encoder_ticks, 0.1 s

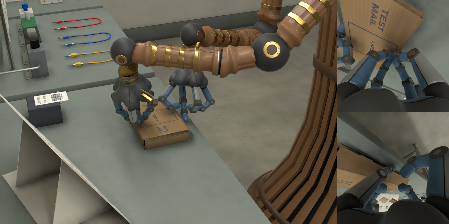R joints 22 5 -45 107 15 -89 -65, 587 20 20, 23 33 -91, -7 94 33, 17, tips 0 -2 180, 34 0 132, 0 34 132, -34 0 132. L joints 11 45 -45 61 47 -95 -82, 762 31 57, -14 -26 -96, 33 90 -29, 4, tips 0 11 176, 10 -1 177, 0 -13 177, -10 -1 177. Torso joints 463. Base. Camera 1084 1423 847, -26 -84 -47, -95 32 -4
2297,2099,1535,3266,2224,1033,1305,17,0,-2,180,34,0,132,0,34,132,-34,0,132,2170,2564,1538,2736,2585,966,1119,4,0,11,176,10,-1,177,0,-13,177,-10,-1,177,463,0,0,2048

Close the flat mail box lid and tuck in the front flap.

2294,2111,1536,3258,2229,1036,1310,18,0,-3,180,34,0,132,0,34,133,-34,0,132,2168,2563,1538,2731,2586,968,1117,0,0,7,174,2,0,172,0,-4,172,-2,0,172,462,0,0,2048
